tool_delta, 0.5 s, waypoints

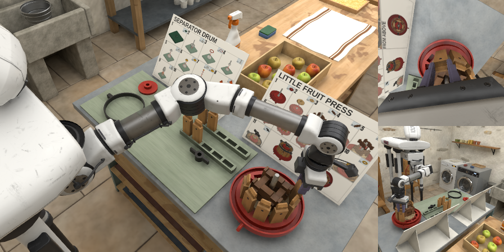R 346 764 439, 0 100 1, -18 1 -98, 29. Base. Camera 931, 1 75 66, 100 -2 0

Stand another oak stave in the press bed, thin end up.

R500500512499501500471
